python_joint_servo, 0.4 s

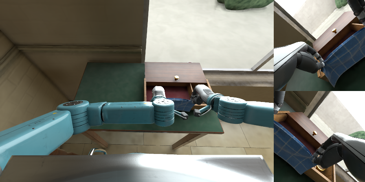R joints 60 71 -100 129 0 -59 93, 400 -284 945, 18 -1 -98, 98 -2 18, 0, tips 15 32 124, 21 46 124, 3 44 124. L joints 47 -3 -86 95 -4 -97 85, 392 -98 943, 18 0 -98, -98 2 -18, 0, tips 17 -46 122, 21 -60 124, 3 -47 123. Torso joints 414. Base. Head 0 57. Camera 107 0 1458, 55 0 -83, 0 -100 0
right.servo_j([1.049, 1.240, -1.738, 2.257, 0.006, -1.028, 1.630])
right.gripper.move(0.000)
right.move_thumb(0.015, 0.032, 0.124)
right.move_index(0.021, 0.046, 0.124)
right.move_middle(0.003, 0.044, 0.124)
left.servo_j([0.814, -0.048, -1.506, 1.660, -0.071, -1.694, 1.479])
left.gripper.move(0.000)
left.move_thumb(0.017, -0.046, 0.122)
left.move_index(0.021, -0.060, 0.124)
left.move_middle(0.003, -0.047, 0.123)
torso.move(0.414)
base.move(0.000, 0.000, 0.000)
head.move(-0.001, 0.987)

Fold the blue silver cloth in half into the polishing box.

right.servo_j([1.040, 1.175, -1.728, 2.141, -0.029, -0.975, 1.657])
right.move_thumb(0.018, 0.060, 0.113)
right.move_index(0.019, 0.028, 0.115)
right.move_middle(0.005, 0.037, 0.119)
left.servo_j([0.851, -0.049, -1.530, 1.554, -0.067, -1.593, 1.510])
left.move_thumb(0.018, -0.067, 0.111)
left.move_index(0.020, -0.047, 0.120)
left.move_middle(0.005, -0.041, 0.120)
